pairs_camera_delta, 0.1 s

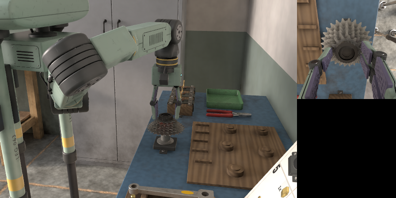R 54 41 931, 0 94 34, -99 -6 16, 54. Base. Camera 459, 0 -94 -34

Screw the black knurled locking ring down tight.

position x=+0 y=+0 z=+0 rotation rx=+0.0 ry=-10.8 rz=-3.9 grip=-1 | base forward=+0 left=+0 turn_left=+0.0
